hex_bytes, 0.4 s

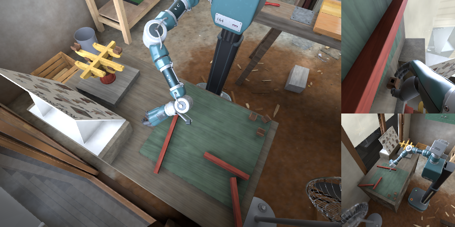R -113 835 424, -55 68 48, -66 0 -75, 34, tips 15 22 125, 24 70 125, 6 72 126, -10 43 56, -22 42 51. Base. Camera 1707, 0 88 47, 100 0 0

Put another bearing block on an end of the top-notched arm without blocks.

75271F61072289671A7908007A980080085D80180084C8018047E784A7FE7F484A800800800
